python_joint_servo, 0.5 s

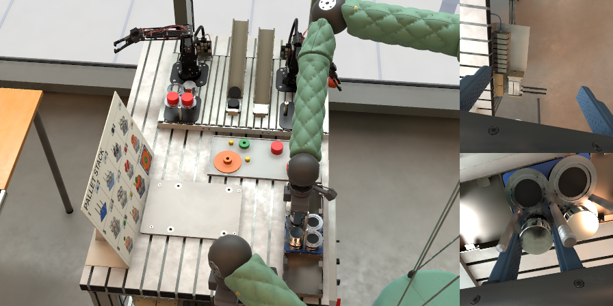R joints 80 23 -106 113 73 -76 87, 588 67 57, 0 0 -100, -11 99 0, 39. L joints 66 71 -62 110 84 -97 37, 698 483 276, 0 0 -100, 0 100 0, 110. Torso joints 782. Base. Camera 565 1105 1601, 13 -61 -78, -98 -21 0
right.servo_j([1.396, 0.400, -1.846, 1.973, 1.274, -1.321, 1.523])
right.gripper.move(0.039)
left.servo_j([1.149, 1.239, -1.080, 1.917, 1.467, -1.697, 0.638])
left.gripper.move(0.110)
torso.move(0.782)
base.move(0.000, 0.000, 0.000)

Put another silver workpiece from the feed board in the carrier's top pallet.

right.servo_j([1.389, 0.399, -1.848, 1.969, 1.266, -1.316, 1.522])
right.gripper.move(0.029)
left.servo_j([1.148, 1.239, -1.080, 1.916, 1.467, -1.696, 0.636])
base.move(0.000, 0.000, 0.001)
